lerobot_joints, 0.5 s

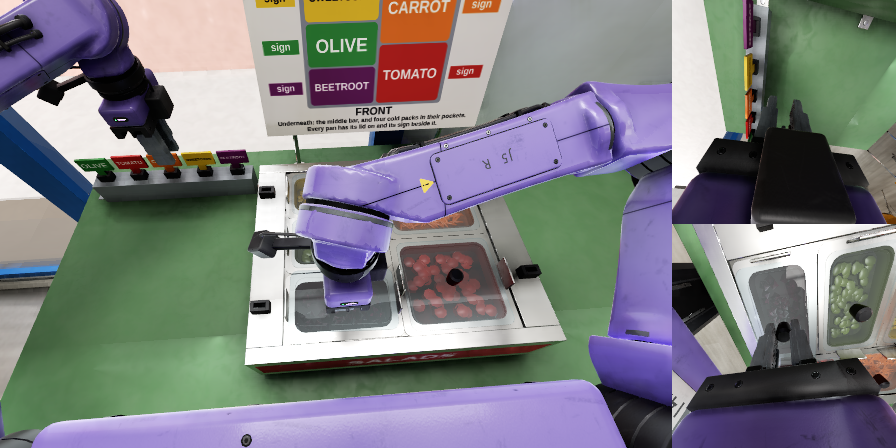R joints 108 28 91 133 76 104 -18, 267 -25 935, 0 0 -100, 100 1 0, 21. L joints 109 53 82 95 -38 -119 -8, 527 258 972, 1 0 -100, -100 0 -1, 21. Torso joints 657. Base. Head -4 58. Camera 119 -5 1358, 53 -4 -85, -7 -100 0
{"right_j1.pos": 108.5, "right_j2.pos": 27.8, "right_j3.pos": 91.0, "right_j4.pos": 133.4, "right_j5.pos": 75.7, "right_j6.pos": 103.7, "right_j7.pos": -18.2, "right_grip.pos": 22, "left_j1.pos": 109.4, "left_j2.pos": 52.6, "left_j3.pos": 82.4, "left_j4.pos": 94.6, "left_j5.pos": -37.6, "left_j6.pos": -119.1, "left_j7.pos": -7.8, "left_grip.pos": 23, "t1.pos": 656.9, "forward.pos": 0.0, "left.pos": 0.0, "turn_left.pos": 0.0, "pan.pos": -4.1, "tilt.pos": 58.0}

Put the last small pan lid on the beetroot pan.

{"right_j1.pos": 106.8, "right_j2.pos": 29.0, "right_j3.pos": 89.4, "right_j4.pos": 134.8, "right_j5.pos": 74.0, "right_j6.pos": 101.3, "right_j7.pos": -19.0, "right_grip.pos": 0, "left_j1.pos": 109.4, "left_j2.pos": 52.6, "left_j3.pos": 82.4, "left_j4.pos": 94.6, "left_j5.pos": -37.6, "left_j6.pos": -119.1, "left_j7.pos": -7.8, "left_grip.pos": 23, "t1.pos": 656.9, "forward.pos": 0.0, "left.pos": 0.0, "turn_left.pos": 0.0, "pan.pos": -4.1, "tilt.pos": 57.9}
